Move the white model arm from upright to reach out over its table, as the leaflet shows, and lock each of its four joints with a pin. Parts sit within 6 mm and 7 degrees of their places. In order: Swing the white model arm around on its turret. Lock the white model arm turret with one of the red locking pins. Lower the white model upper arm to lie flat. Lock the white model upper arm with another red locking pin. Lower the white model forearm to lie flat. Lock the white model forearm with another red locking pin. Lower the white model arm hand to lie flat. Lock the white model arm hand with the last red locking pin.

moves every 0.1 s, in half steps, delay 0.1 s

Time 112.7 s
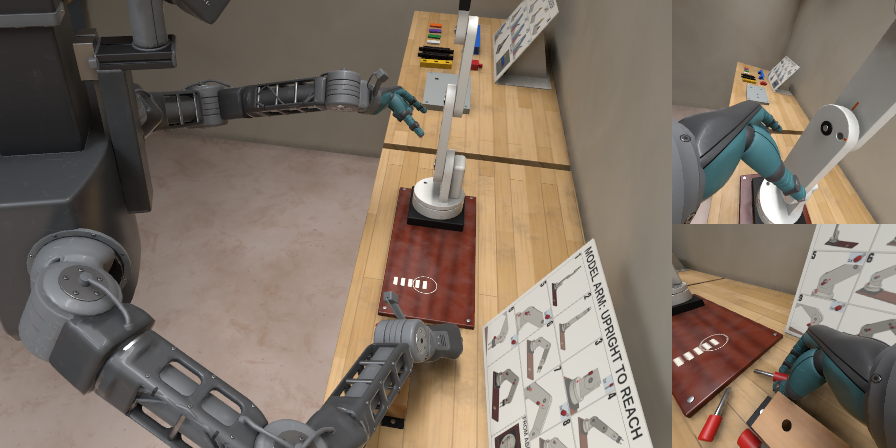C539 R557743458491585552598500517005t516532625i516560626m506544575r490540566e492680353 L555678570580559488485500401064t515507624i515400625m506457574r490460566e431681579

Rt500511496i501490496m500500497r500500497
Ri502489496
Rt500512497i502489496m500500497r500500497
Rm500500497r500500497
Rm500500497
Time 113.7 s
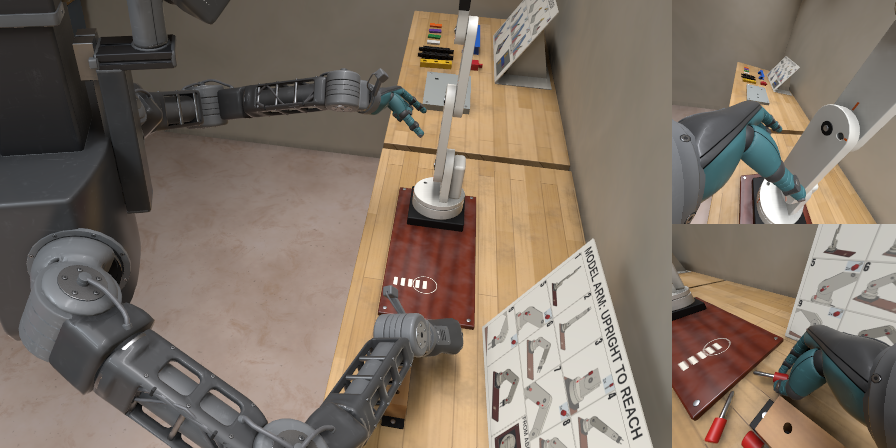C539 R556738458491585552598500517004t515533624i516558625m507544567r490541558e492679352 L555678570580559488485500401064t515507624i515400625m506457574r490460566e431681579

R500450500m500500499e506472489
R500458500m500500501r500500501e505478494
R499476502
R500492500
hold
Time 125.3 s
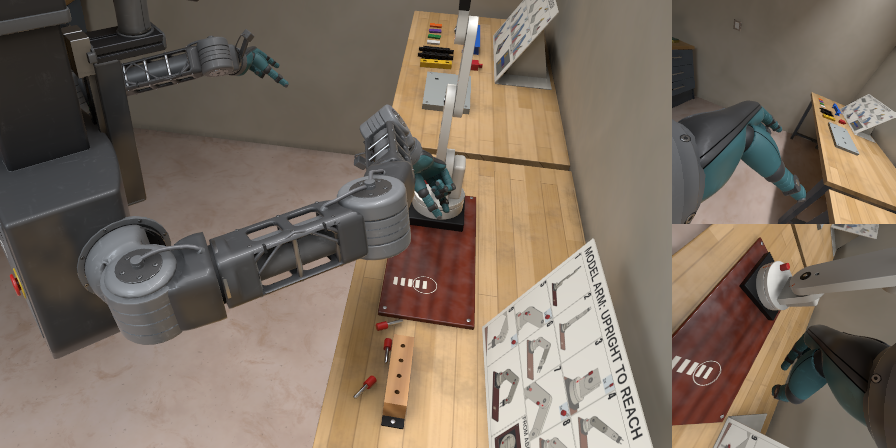C539 R565700507544571445554528580015t515526624i515568625m506543574r490540566e520642430 L476678620578559521526500403064t515507624i515400625m506457574r490460566e354674572

B490488423
B491488425
B492489429
B493489436
B494490443
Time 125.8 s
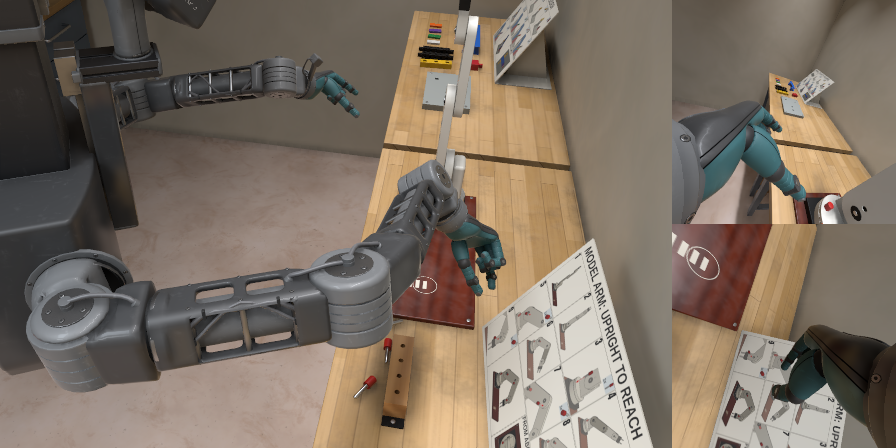C539 R576701452528571435573528562015t515526624i515568625m506543574r490540566e512642390 L521678585581559499498500400064t515507624i515400625m506457574r490460566e391674572

B495492453
B497494464
B499496477
B500498489
hold
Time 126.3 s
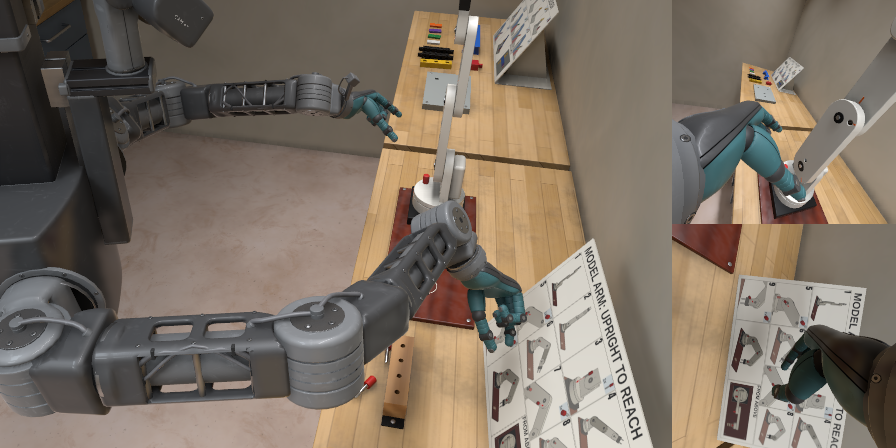C539 R577701424518571432581528551015t515526624i515568625m506543574r490540566e503642368 L541678563580559487484500401064t515507624i515400625m506457574r490460566e413674567

hold
hold
hold
L522500511497500488500i500499500
L543502523495502474500
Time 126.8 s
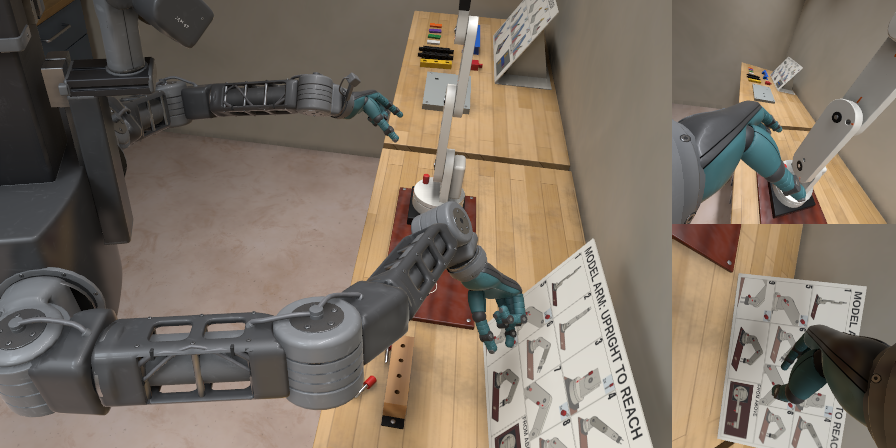C539 R577701424518571432581528551015t515526624i515568625m506543574r490540566e502642368 L541678564581558487484500401064t515507624i515400625m506457574r490460566e413674567

L555502527494502468500
L561500526494500465500
L561500516495500474500
L554502501
L535500497501500496500
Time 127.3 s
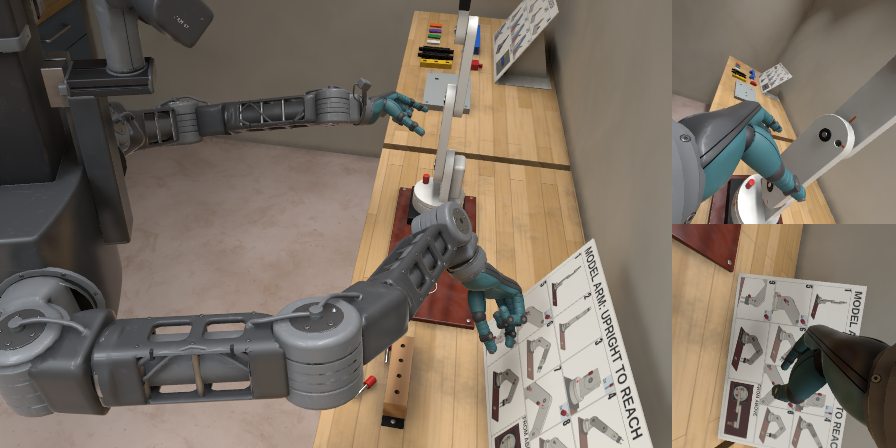C539 R577701424518571432581528551015t515526624i515568625m506543574r490540566e502642368 L557677569592535484483500402064t515507624i515400625m506457574r490460566e419683562

L516498499500500497500
hold
hold
hold
L514500495e515496497
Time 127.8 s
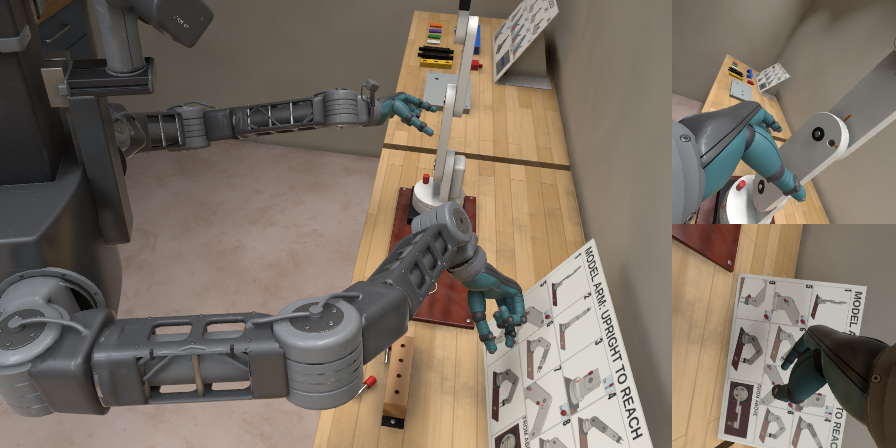C539 R577701424518571432581528551015t515526624i515568625m506543574r490540566e502642368 L560677569593534484483500402064t515507624i515400625m506457574r490460566e424685560

L529498492t500496500i500503500
L534498491i500503500
L532500494t500496500i500502500
L520500497t500497500i500498499
L507500498t500496500i500493498
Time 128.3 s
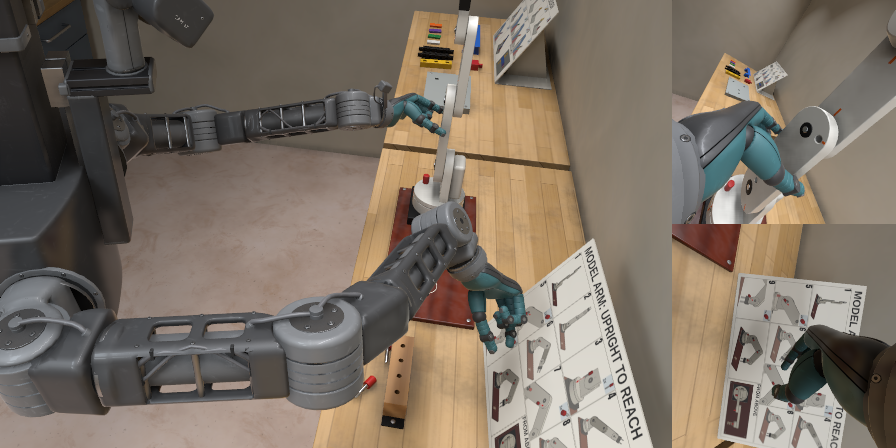C539 R577701424518571432581528551015t515526624i515568625m506543574r490540566e502642368 L567677567593534484483500401057t515503625i515406627m506457574r490460566e430685557

hold
Lt500497499i500493498
L501500498t500497500
Lt500496500
Lt500495500
